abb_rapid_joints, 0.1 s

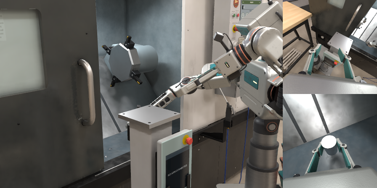R joints 76 23 -126 40 -153 68 97, 772 -560 111, 43 -72 -54, -86 -52 0, 49. L joints 94 92 -48 107 -101 93 -28, 496 508 654, 75 -32 -58, -39 -92 0, 70. Torso joints 302. Camera 630 1482 885, 3 -97 -25, -100 -3 -2
T_ROB_R: MoveAbsJ [76.2,22.9,-126.3,40.2,-153.5,68.0,96.9], vmax, fine, tool0;
T_ROB_R: g_MoveTo 49.3;
T_ROB_L: MoveAbsJ [93.7,91.9,-47.8,107.2,-100.5,93.0,-28.4], vmax, fine, tool0;
T_ROB_L: g_MoveTo 69.7;
Set_torso [301.5];

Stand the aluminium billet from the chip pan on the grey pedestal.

T_ROB_R: MoveAbsJ [77.3,22.8,-126.5,41.3,-153.5,69.3,96.5], vmax, fine, tool0;
T_ROB_R: g_MoveTo 39.6;
T_ROB_L: MoveAbsJ [93.7,92.0,-47.8,107.2,-100.4,92.9,-28.5], vmax, fine, tool0;
